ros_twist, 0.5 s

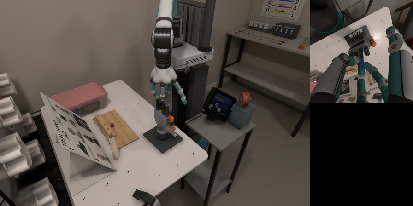R 397 475 269, 0 0 -100, 94 33 0, 11, tips 0 -15 146, 89 -29 146, 7 10 146, -8 10 146, -89 -29 145. Base. Camera 730 1063 743, -35 -72 -60, -89 46 -3

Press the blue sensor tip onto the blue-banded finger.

twist: {linear: {x: 0.000, y: 0.000, z: -0.020}, angular: {x: 0.02, y: 0.00, z: 0.00}}
gripper: {position: 0.000}
thumb: {thumb_x: 0.000, thumb_y: 0.000, thumb_z: 0.000}
index: {index_x: 0.000, index_y: 0.000, index_z: 0.000}
middle: {middle_x: 0.000, middle_y: 0.000, middle_z: 0.000}
ring: {ring_x: 0.000, ring_y: 0.000, ring_z: 0.000}
little: {little_x: 0.000, little_y: 0.000, little_z: 0.000}
cmd_vel: {linear: {x: 0.000, y: 0.000}, angular: {z: 0.000}}
